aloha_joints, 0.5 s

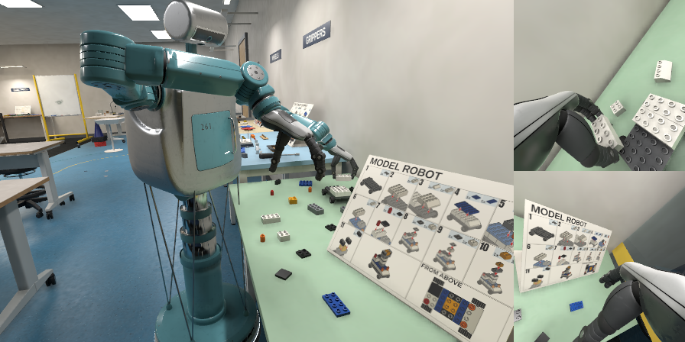R joints 111 46 -108 110 -118 65 -108, 543 -198 280, 0 0 -100, 100 0 0, 96, tips 15 -12 123, 21 106 124, 4 106 125. L joints 12 66 -26 106 28 -59 64, 455 447 81, 0 0 -100, -90 -43 0, 57, tips 15 -11 124, 23 -83 125, 5 -83 125. Torso joints 331. Base. Camera 827 -773 458, -54 80 -27, 83 55 -4
[0.217, 1.150, -0.458, 1.854, 0.486, -1.032, 1.114, 0.59, 0.015, -0.011, 0.124, 0.023, -0.083, 0.125, 0.005, -0.083, 0.125, 1.934, 0.809, -1.881, 1.914, -2.066, 1.133, -1.880, 1.00, 0.015, -0.012, 0.123, 0.021, 0.106, 0.124, 0.004, 0.106, 0.125, 0.331, 0.000, 0.000, 0.000]

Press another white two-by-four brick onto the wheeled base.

[0.245, 0.960, -0.494, 1.968, 0.260, -1.383, 1.368, 0.44, 0.018, -0.055, 0.111, 0.022, -0.060, 0.121, 0.005, -0.059, 0.119, 1.934, 0.809, -1.880, 1.914, -2.066, 1.133, -1.880, 1.00, 0.015, -0.012, 0.123, 0.021, 0.106, 0.124, 0.004, 0.106, 0.125, 0.331, 0.000, 0.000, 0.000]
